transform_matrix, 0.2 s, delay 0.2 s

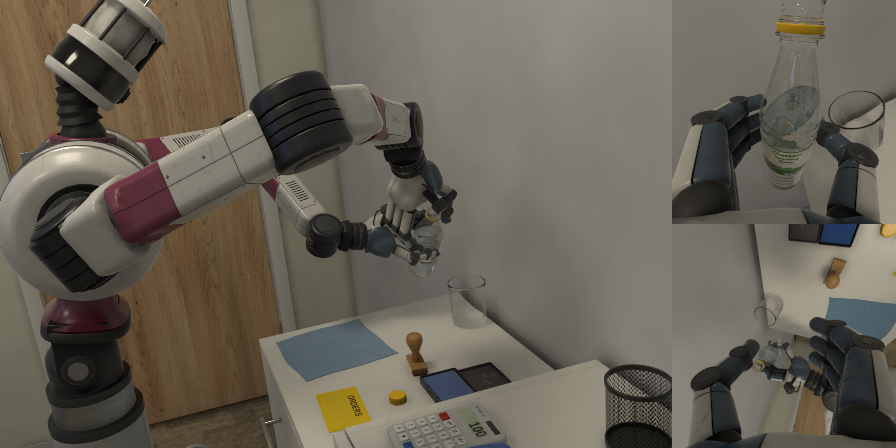R 658 -63 280, 30 37 -88, -93 -8 -35, 58, tips 0 -38 145, 23 37 147, 0 37 147, -23 37 146. L 749 172 177, 98 -4 -20, -16 -77 -62, 51, tips 0 40 145, 23 -28 145, 0 -29 146, -23 -29 146. Camera 218 -1171 668, 23 93 -29, 95 -27 -12
right matrix: 0.197 -0.932 0.304 0.658 -0.927 -0.077 0.366 -0.063 -0.318 -0.354 -0.880 0.280; gripper: 0.058; thumb: 0.000 -0.038 0.145; index: 0.023 0.037 0.147; middle: 0.000 0.037 0.147; ring: -0.023 0.037 0.146
left matrix: 0.135 -0.157 0.978 0.749 -0.636 -0.771 -0.036 0.172 0.760 -0.617 -0.204 0.177; gripper: 0.051; thumb: 0.000 0.040 0.145; index: 0.023 -0.028 0.145; middle: 0.000 -0.029 0.146; ring: -0.023 -0.029 0.146

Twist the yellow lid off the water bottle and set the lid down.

right matrix: 0.226 -0.900 0.373 0.687 -0.892 -0.038 0.450 -0.041 -0.390 -0.435 -0.811 0.312; thumb: 0.000 -0.039 0.145; ring: -0.023 0.038 0.147
left matrix: 0.231 -0.139 0.963 0.782 -0.792 -0.601 0.104 0.205 0.564 -0.787 -0.249 0.147; gripper: 0.036; thumb: 0.000 0.010 0.138; index: 0.023 -0.014 0.142; middle: 0.000 -0.014 0.142; ring: -0.023 -0.012 0.141
